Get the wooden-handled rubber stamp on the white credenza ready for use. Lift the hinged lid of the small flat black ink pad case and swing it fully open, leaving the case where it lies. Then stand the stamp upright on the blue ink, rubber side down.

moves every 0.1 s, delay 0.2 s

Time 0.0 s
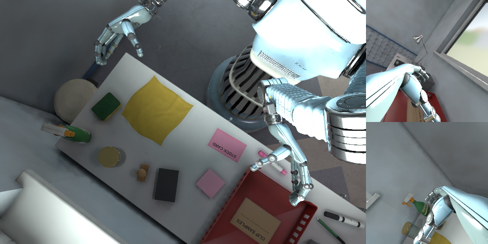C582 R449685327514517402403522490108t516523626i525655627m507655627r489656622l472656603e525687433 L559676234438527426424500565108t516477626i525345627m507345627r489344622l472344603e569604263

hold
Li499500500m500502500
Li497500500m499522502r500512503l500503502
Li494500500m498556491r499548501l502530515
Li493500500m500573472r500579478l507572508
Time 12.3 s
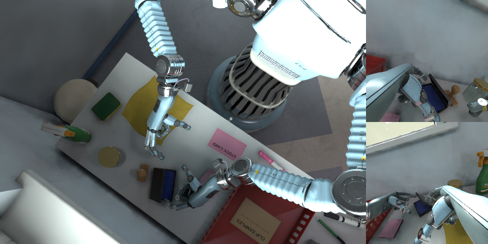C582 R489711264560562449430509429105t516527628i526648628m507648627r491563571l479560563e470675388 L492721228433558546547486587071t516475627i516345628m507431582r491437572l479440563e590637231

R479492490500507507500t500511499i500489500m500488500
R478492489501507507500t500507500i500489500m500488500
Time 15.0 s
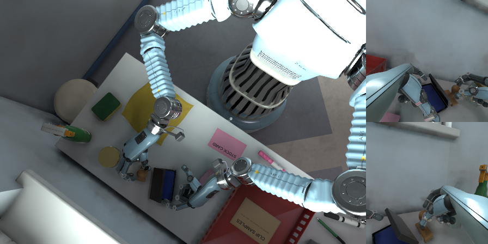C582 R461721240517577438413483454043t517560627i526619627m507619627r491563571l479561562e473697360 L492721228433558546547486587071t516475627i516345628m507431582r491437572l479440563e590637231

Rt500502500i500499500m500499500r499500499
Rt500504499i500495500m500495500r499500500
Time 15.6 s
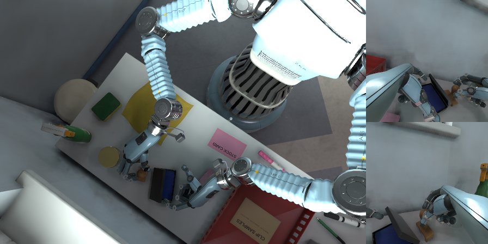C582 R461722239517577438413483454032t516564627i526613627m507614627r490563571l479561562e473698360 L492721228433558546547486587071t516475627i516345628m507431582r491437572l479440563e590637231

Rt500505501m500495500
Rt500504500i500495500m500495500
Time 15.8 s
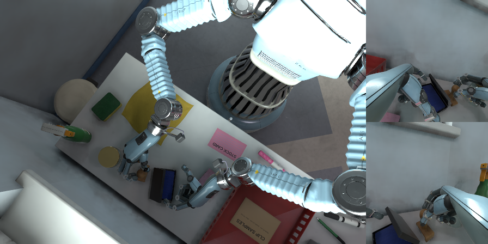C582 R461722239517577438413483454030t517566627i526613627m507612627r490563571l479561562e473698360 L492721228433558546547486587071t516475627i516345628m507431582r491437572l479440563e590637231

Rt500504501i500499500m500500499
Rt500505498i499498499m500498499r500500498l501500498
Rt500508498i499497499m500497499r500500496l501500496
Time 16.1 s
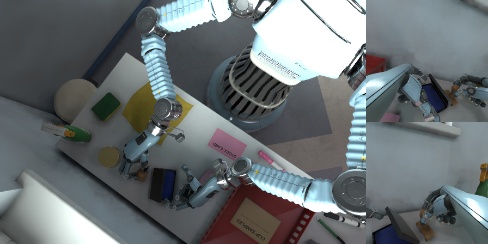C582 R461722239517577438413483454026t516568628i526610628m507610628r490563571l479561562e473698360 L492721228433558546547486587071t516475627i516345628m507431582r491437572l479440563e590637231

Ri499496499m500495499
Ri500495499r500500496l501500496
Rr500500496l501500497
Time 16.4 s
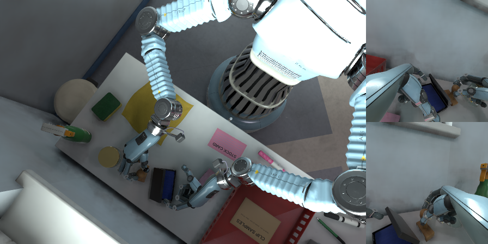C582 R461722239517577438413483454025t516568627i525610627m507610627r491562570l479561561e473698360 L492721228433558546547486587071t516475627i516345628m507431582r491437572l479440563e590637231

Rr500500496l501500497
Rr500500496l500500497
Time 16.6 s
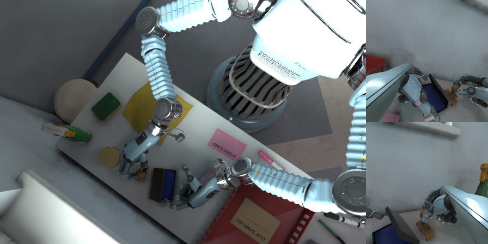C582 R461722239517577438413483454024t516569627i526610627m507610627r491562567l479561558e473698360 L492721228433558546547486587071t516475627i516345628m507431582r491437572l479440563e590637231

R500496501
R500491501r499500496l500500497
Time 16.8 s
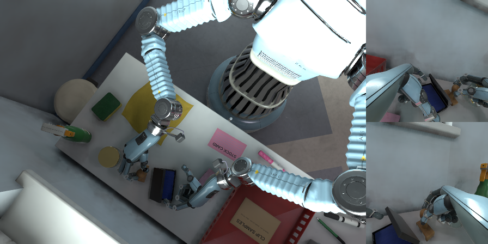C582 R461722239517577438413483454024t516569627i526610627m507610627r491562565l479561557e473698360 L492721228433558546547486587071t516475627i516345628m507431582r491437572l479440563e590637231

R500482500
R501474500r499501497l500501497
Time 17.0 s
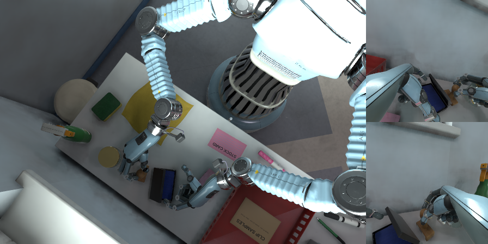C582 R461722239517577438413483454024t516569627i526610627m507610627r491562563l479561555e473698360 L492721228433558546547486587071t516475627i516345628m507431582r491437572l479440563e590637231

R501467500e490481497
R500461500e489477496
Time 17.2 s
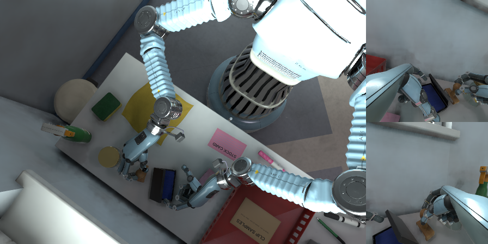C582 R461718239517577438413483454024t516569627i526610627m507610627r491562561l479561553e472696359 L492721228433558546547486587071t516475627i516345628m507431582r491437572l479440563e590637231

R500462500t501507499r500502499l501500499e490479495
R500467500e492482496
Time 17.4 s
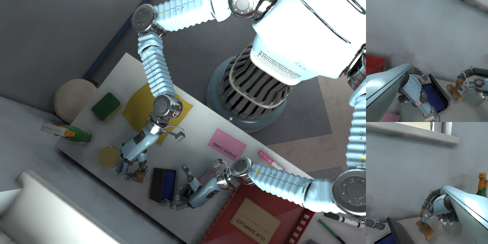C582 R461713239517577438413483454024t516569627i526610627m507610627r490562560l478562552e470692359 L492721228433558546547486587071t516475627i516345628m507431582r491437572l479440563e590637231

R501480500
hold
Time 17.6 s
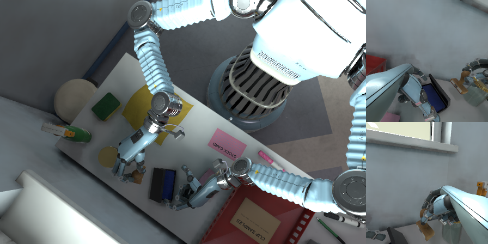C582 R461703239517577438413483454024t516569627i526610627m507610627r490563559l478562552e468688358 L492721228433558546547486587071t516475627i516345628m507431582r491437572l479440563e590637231

R500499500
hold
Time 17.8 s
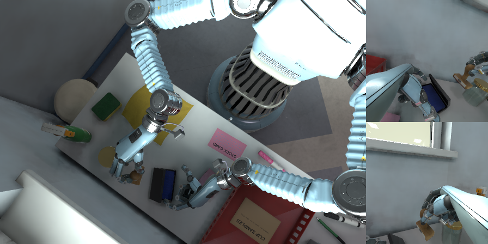C582 R461698239517577439413483454024t516569627i526610627m507610627r491564558l479562551e467685357 L492721228433558546547486587071t516475627i516345628m507431582r491437572l479440563e590637231

hold
hold
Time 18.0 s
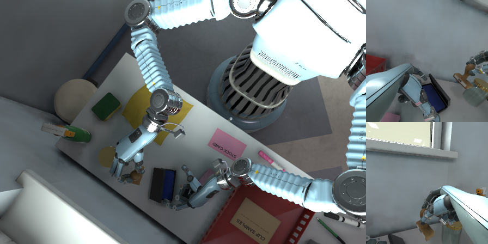C582 R461698239517577439413483454024t516569627i526610627m507610627r491564558l479562551e467685357 L492721228433558546547486587071t516475627i516345628m507431582r491437572l479440563e590637231

L495499501500501500500
L490498502
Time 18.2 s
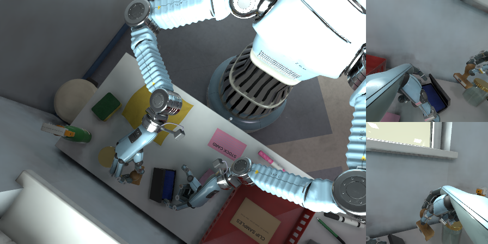C582 R461698239517577438413483454024t516569627i526610627m507610627r491564558l479562551e467685357 L492721228433558546547486587071t516475627i516345628m507431582r491437572l479440563e590637231

L485494504
L481491505
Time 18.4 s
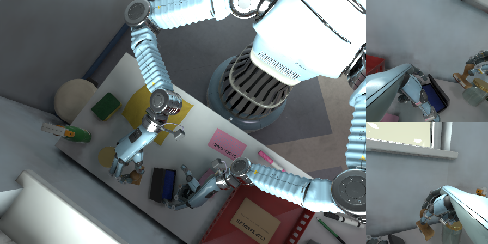C582 R461698239517577438413483454024t516569627i526610627m507610627r491564558l479562551e467685357 L490720228433558547548486587071t516475627i516345628m507431582r491437572l479440563e590637231

L478491505
L478493504
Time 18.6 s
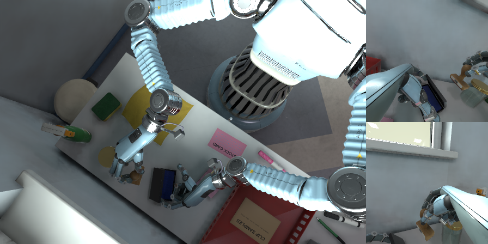C582 R461698239517577438413483454024t516569627i526610627m507610627r491564558l479562551e467685357 L487719229433558547548486586071t516475627i516345628m507431582r491437572l479440563e587636232

L478497503
L479501503
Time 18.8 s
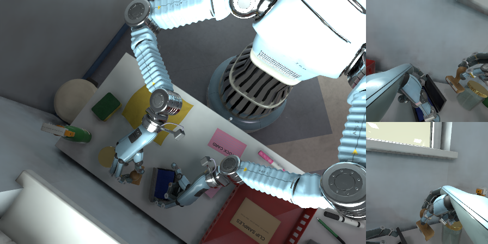C582 R461698239517577438413483454024t516569627i526610627m507610627r491564558l479562551e467685357 L482717230433558547548485586071t516475627i516345628m507431582r491437572l479440563e583635234

L480504503
L483504502
